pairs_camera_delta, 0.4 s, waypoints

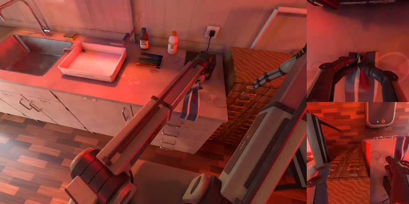R 521 -64 604, 0 57 82, -98 -18 12, 126, tips 0 -75 146, 12 74 147, -12 74 147. L 248 -81 909, -3 57 82, 96 25 -14, 7, tips 0 11 141, 12 -13 143, -12 -13 143. Camera 1615, 0 -57 -82

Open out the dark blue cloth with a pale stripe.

R: position x=+0 y=+0 z=+0 | L: position x=+0 y=+2 z=+3 grip=+4 thumb thumb_x=+0 thumb_y=+4 thumb_z=+3 index index_x=+0 index_y=+0 index_z=+2 middle middle_x=+0 middle_y=-1 middle_z=+2
